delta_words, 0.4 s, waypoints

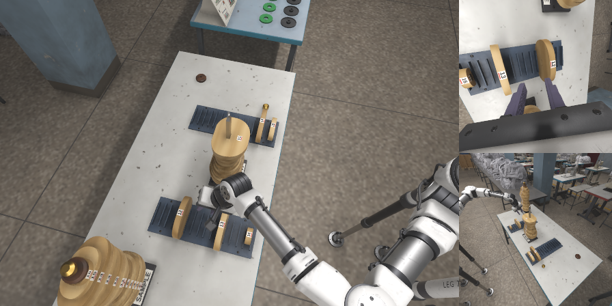R -66 847 264, -39 92 5, -91 -39 15, 36. Base. Camera 1057, 1 88 48, 100 -1 0

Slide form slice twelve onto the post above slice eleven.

R left 89 down 41 away 13 tipnear 3 cw 5 tipright 20
